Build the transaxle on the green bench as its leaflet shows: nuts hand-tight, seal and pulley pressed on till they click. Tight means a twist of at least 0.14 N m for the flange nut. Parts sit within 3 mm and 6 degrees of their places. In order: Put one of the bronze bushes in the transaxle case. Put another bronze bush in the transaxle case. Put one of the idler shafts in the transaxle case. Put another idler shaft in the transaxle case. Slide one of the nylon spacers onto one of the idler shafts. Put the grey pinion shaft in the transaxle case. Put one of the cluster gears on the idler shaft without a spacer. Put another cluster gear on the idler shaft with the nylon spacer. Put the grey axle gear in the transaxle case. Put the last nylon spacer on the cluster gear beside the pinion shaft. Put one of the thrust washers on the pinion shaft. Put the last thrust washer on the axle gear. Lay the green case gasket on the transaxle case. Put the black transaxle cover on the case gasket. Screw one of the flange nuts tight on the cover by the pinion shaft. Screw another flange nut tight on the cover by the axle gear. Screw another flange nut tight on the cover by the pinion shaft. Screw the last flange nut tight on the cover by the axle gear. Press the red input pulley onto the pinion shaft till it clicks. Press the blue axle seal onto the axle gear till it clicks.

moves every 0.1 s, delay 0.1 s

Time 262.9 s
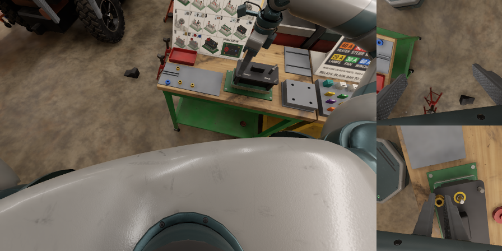C569 R560608357500600500556500583016e637553324 L409567373500600500401500483128e366518303 E490569

R501501499
R501501499
hold
hold
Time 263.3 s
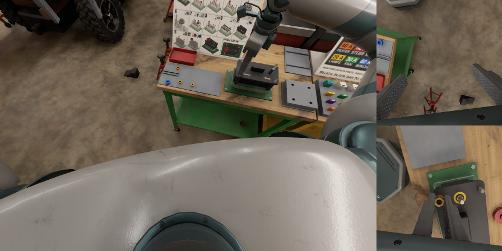C569 R560609357500600500556500583016e637554323 L409567373500600500401500483128e366518303 E490569

hold
R500500499
hold
R500501499
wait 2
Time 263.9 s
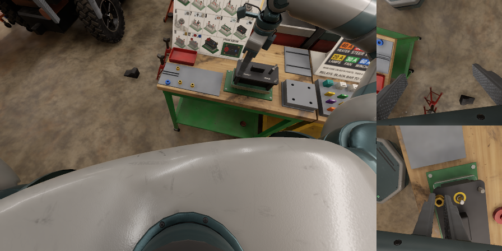C569 R560609357500600500556500583016e637554323 L409567373500600500401500483128e366518303 E490569

R500500499
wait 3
R499500499
R499501499
hold
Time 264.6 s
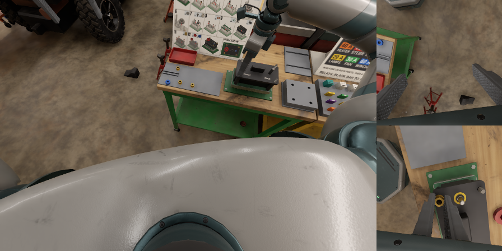C569 R560610357500600500556500583016e638554323 L409567373500600500401500483128e366518303 E490569

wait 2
R500500499
R500501499
hold
R500501499
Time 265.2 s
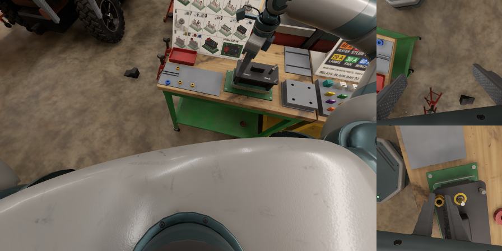C569 R560610357500600500556500583016e637554323 L409567373500600500401500483128e366518303 E490569

hold
hold
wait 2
R499500498
R499501498
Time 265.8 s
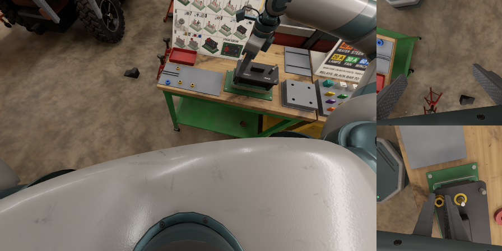C569 R560611357500600500556500583016e637555323 L409567373500600500401500483128e366518303 E490569

hold
R500501499
hold
hold
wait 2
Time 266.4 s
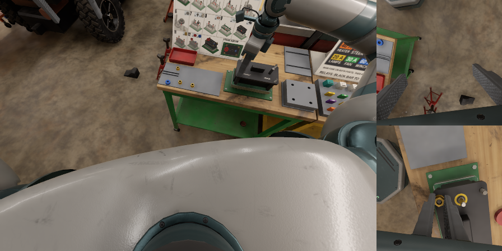C569 R560612357500600500556500583016e638555323 L409567374500600500401500483128e366518303 E490569

R500500499
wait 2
R500501499500508500500
R500501499500516500500
R499501499500522500500e500498501
R499501499500525500500
R499501499500525500500
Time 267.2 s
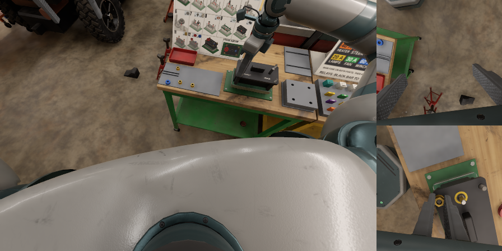C569 R560612357500600500567500574016e638555323 L409567374500600500401500483128e366518303 E490569

R499501499500526500500
R499501499500526500500
R499501499500526500500
R499501499500525500500
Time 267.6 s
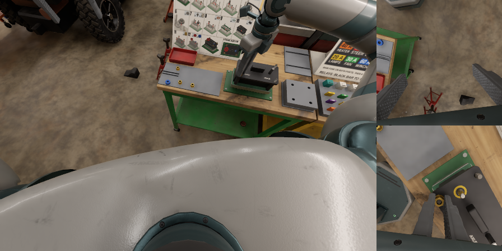C569 R560612357500600500585500553016e637554323 L409567374500600500401500483128e366518303 E490569

R499501499500525500500
R499501499500525500500
R499500499500526500500
R499500499500526500500
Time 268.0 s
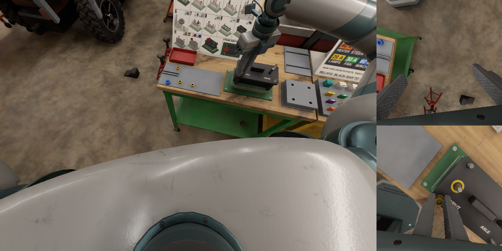C569 R560612357500600500597500524016e637555323 L409567374500600500401500483128e366518303 E490569

R499500499500526500500
R499500499500526500500
R499500499500525500500
R499500498500525500500
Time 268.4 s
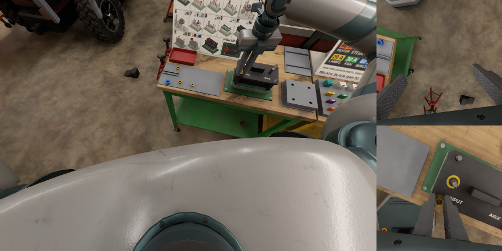C569 R560612357500600499600500498016e637555323 L409567374500600500401500483128e366518303 E490569

R499500498500525500500
R499500498500526500500
R499500498500526500500
R499500498500526500500
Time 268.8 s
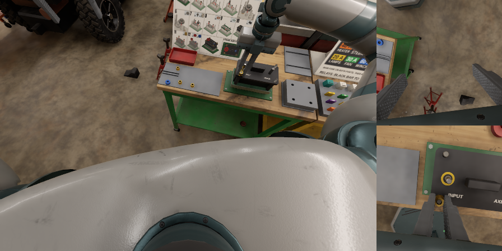C569 R560612357500600500596500471016e637555323 L409567374500600500401500483128e366518303 E490569

R499500498500524500500e499498501
R499500498500518500500
hold
hold
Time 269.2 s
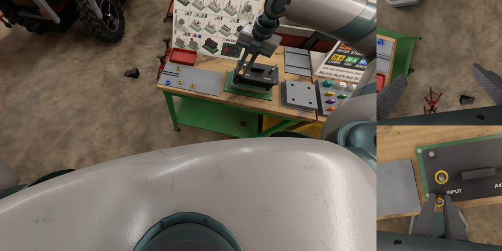C569 R560612357500600500584500446016e638555323 L409567373500600500401500483128e366519303 E490569

hold
hold
R499500498500508500500
R499500498500515500500
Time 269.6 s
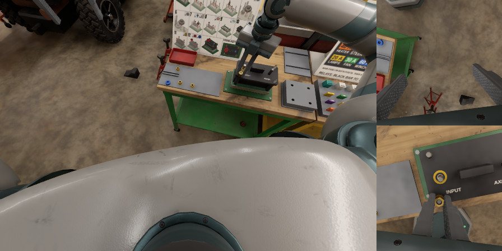C569 R560612357500600500582500443016e638555323 L409568373500600500401500483128e366519303 E490569

R499500498500522500500
R499500498500524500500
R499500498500525500500
R499500498500525500500
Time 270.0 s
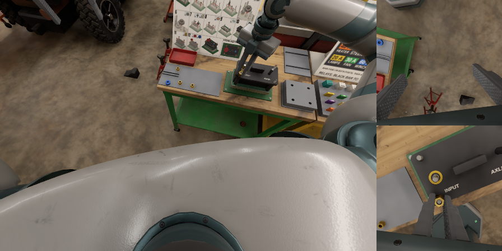C569 R560613357500600500565500424016e637556323 L409568373500600500401500483128e366519302 E490569

R499500498500525500500
R499500498500525500500
R499500498500525500500
R499500498500525500500
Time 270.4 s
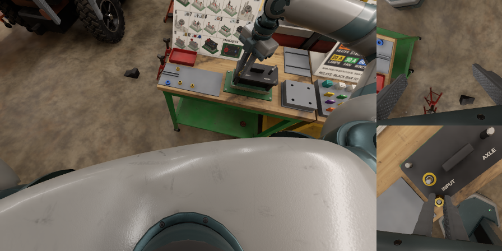C569 R560613357500600500541500409016e637556323 L409568373500600500401500483128e366519303 E490569

R499500498500525500500
R499500499500525500500
R499500499500525500500
R499500499500525500500
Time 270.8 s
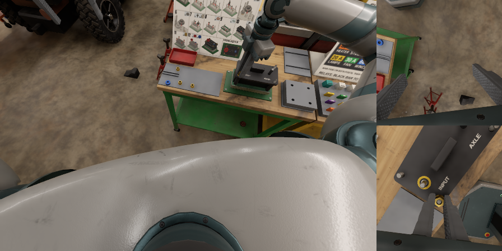C569 R560613357500600500518500402016e637556323 L409568373500600500401500483128e366519303 E490569

R499500499500525500500
R499500499500525500500e499498502
R499500499500525500500
R499500499501525500500
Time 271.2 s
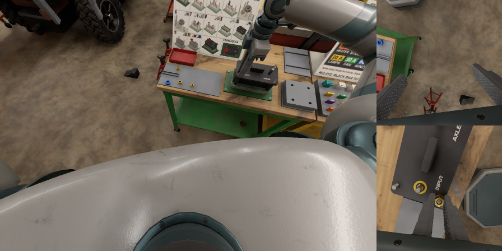C569 R560612357500600500490500400016e637556323 L409567374500600500401500483128e366519303 E490569

R499500499501525500500
R499500499501525500500
R499500499500525500500
R499500499500525500500
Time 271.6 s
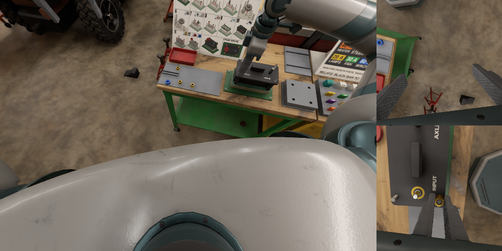C569 R560612357500600500463500407016e638555323 L409566374500600500401500483128e366518303 E490569

R499500499500525500500
R499500499500525500500
R499500499500525500500
R499500499500525500500
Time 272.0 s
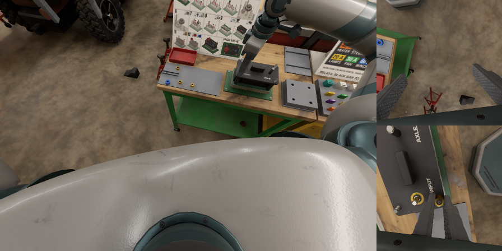C569 R560612357500600500436500423016e637555323 L409567374500600500401500483128e366518303 E490569

R499499499500525500500
R499499499500525500500
R499499499500525500500
R500499499500524500500
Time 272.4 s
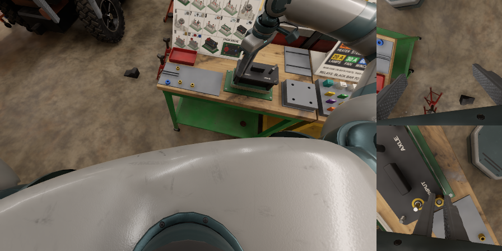C569 R560612357500600500417500444016e637556323 L409567374500600500401500483128e366518303 E490569

R500499499500517500500
hold
hold
hold
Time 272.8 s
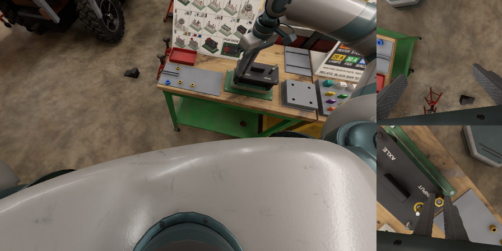C569 R560612357500600500410500456016e638556323 L409567374500600500401500483128e366518303 E490569

hold
R499499499500508500500
R499499499500516500500
R499499499500523500500
R499499499500525500500e498498502
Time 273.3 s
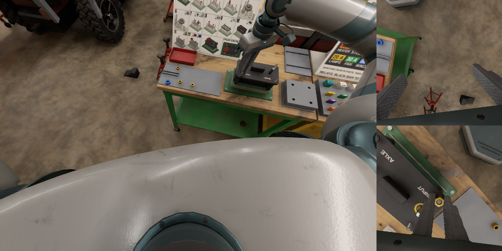C569 R560612357500600500407500463016e638556323 L409567374500600500401500483128e366518303 E490569

R499499499500526500500
R499499499500526500500
R499499499500526500500
R499499499500525500500
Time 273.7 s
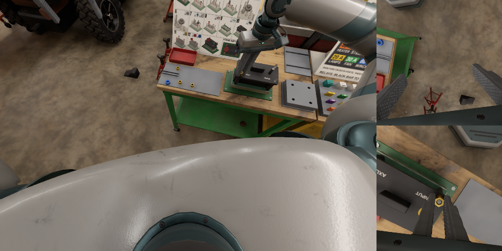C569 R560612357500600500400500491016e638556323 L409567374500600500401500483128e366518303 E490569

R499499499500525500500
R500499499500525500500
R499499499500525500500
R499499499500525500500
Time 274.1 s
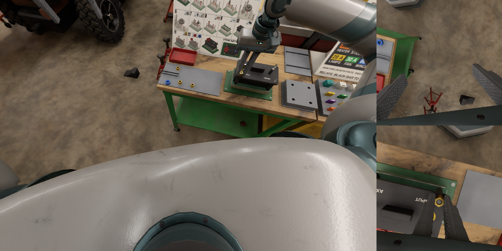C569 R560612357500600500403500523016e638556323 L409567374500600500401500483128e366518303 E490569

R499499499500526500500
R499499499500524500500
R499499499500518500500
hold
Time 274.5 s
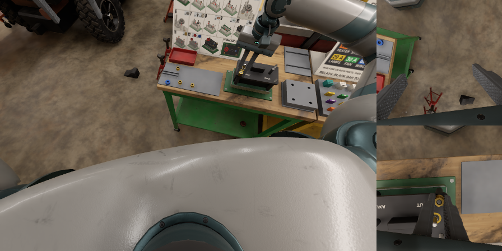C569 R560612357500600500411500546016e637556323 L409567374500600500401500483128e366518303 E490569

hold
hold
hold
R499499499500508500500
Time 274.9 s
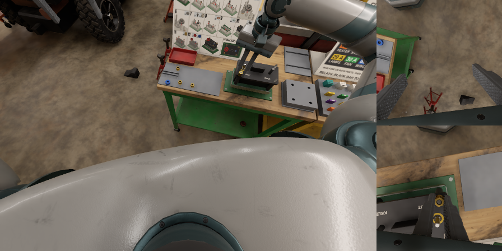C569 R560612357500600500416500554016e637557323 L409567374500600500401500483128e366518303 E490569

R499499499500515500500
R499499499500522500500
R499499499500524500500
R499499499500525500500e498498502
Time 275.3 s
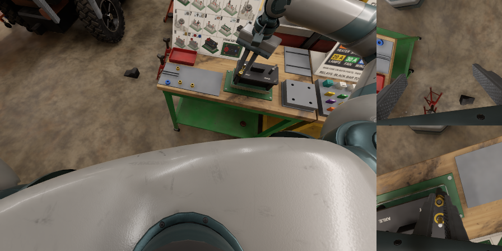C569 R560612357500600500426500567016e637557323 L409567374500600500401500483128e366518303 E490569

R499500499500524500500
R499499499500524500500
R499499499500523500500
R499499499500517500500
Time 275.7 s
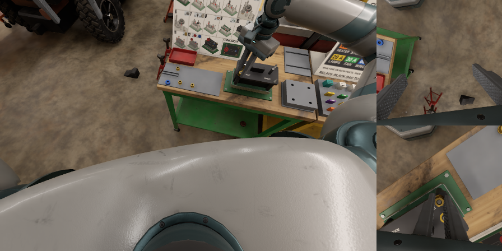C569 R560612357500600500449500586016e637556323 L409567374500600500401500483128e366519303 E490569

hold
hold
R499499499500501500500
hold
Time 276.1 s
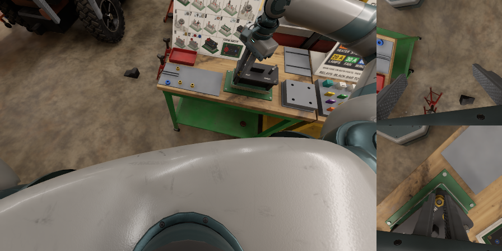C569 R560612357500600500457500590016e637556323 L409567374500600500401500483128e366519303 E490569

hold
R499499499500507500500
R499500499500515500500
R499500499500521500500
R500500499500523500500
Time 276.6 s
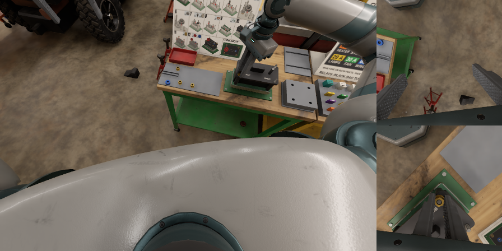C569 R560612357500600500463500593016e637557323 L409567374500600500401500483128e366519303 E490569

R500500499500524500500
R499500499500524500500
R499500499500524500500
R499500499500522500500
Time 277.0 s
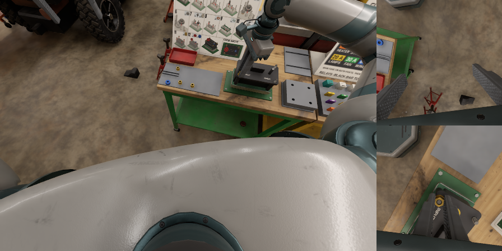C569 R560612357500600500488500599016e637557323 L409567374500600500401500483128e366519303 E490569

R499500499500516500500
R500500499500509500500
hold
hold
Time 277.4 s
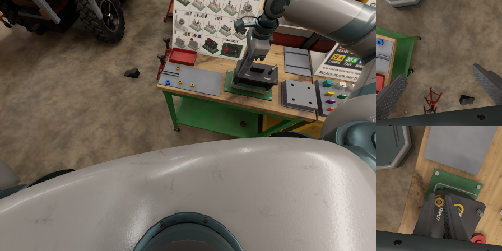C569 R560612357500600500509500600016e637557323 L409567374500600500401500483128e366519303 E490569

hold
R500499499500500500515
R499498498500500500511
R499497499
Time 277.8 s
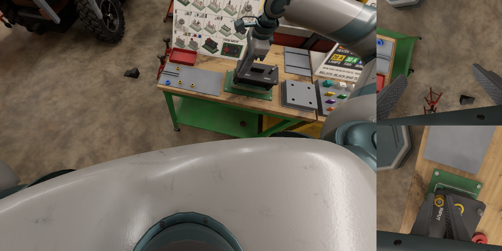C569 R560612357500600500510500600032e637557323 L409567374500600500401500483128e366519303 E490569

R499497499500496500500
R500498499500477500500
R500499499500456500500e500497501
R500499499500439500500
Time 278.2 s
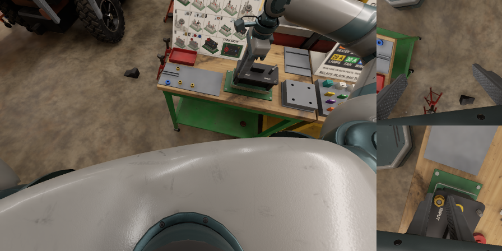C569 R560612357500600500504500600027e637557323 L409567373500600500401500483128e366519303 E490569

R500499499500432500500
R500499499500429500500
R500499499500428500500
R500500499500428500500
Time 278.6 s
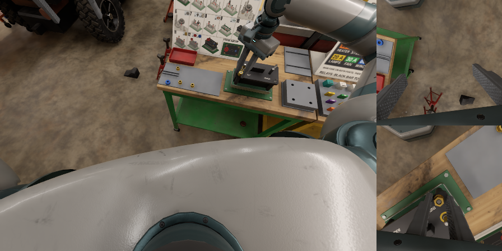C569 R560612357500600500430500571027e637556323 L409567373500600500401500483128e366518303 E490569

R500499499500429500500e499498501
R500499499500429500500
R499499499500429500500
R499499499500428500500
